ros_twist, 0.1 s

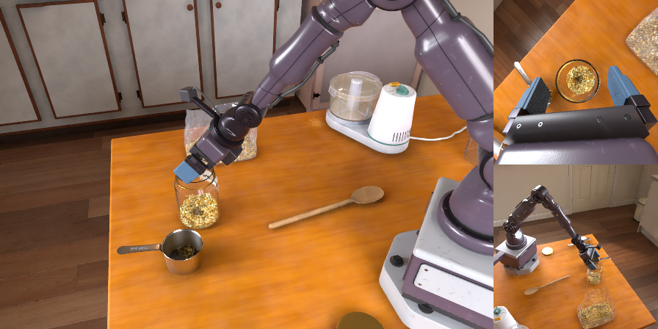R 507 79 164, 64 10 -76, 16 -99 0, 94. Camera 84 583 664, 41 -67 -62, -86 -52 0

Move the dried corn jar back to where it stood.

twist: {linear: {x: 0.012, y: 0.008, z: -0.021}, angular: {x: 0.00, y: 0.00, z: 0.00}}
gripper: {position: 0.094}
